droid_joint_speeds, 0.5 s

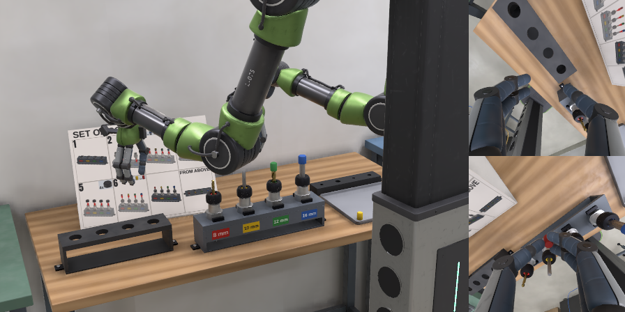R joints -23 15 91 17 -70 153, 566 14 1046, 0 0 -100, -66 -75 0, 4, tips 0 -12 145, 12 9 146, -12 11 147. L joints 25 16 91 40 -96 110, 561 367 1057, 0 0 -100, 59 -80 1, 51, tips 0 35 146, 12 -33 146, -12 -33 147. Torso joints 821. Base. Camera -957 954 1690, 81 -47 -35, -51 -86 -3

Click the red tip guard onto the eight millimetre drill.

[-0.39, 0.17, -0.20, -0.01, 0.04, -0.01, 1.00, 0.000, 0.000, 0.000, 0.000, 0.000, 0.000, 0.000, 0.000, 0.000, 0.00, 0.00, 0.00, 0.00, 0.00, 0.00, 0.59, 0.000, 0.000, 0.000, 0.000, 0.000, 0.000, 0.000, 0.000, 0.000, 0.000, 0.000, 0.000, 0.000]
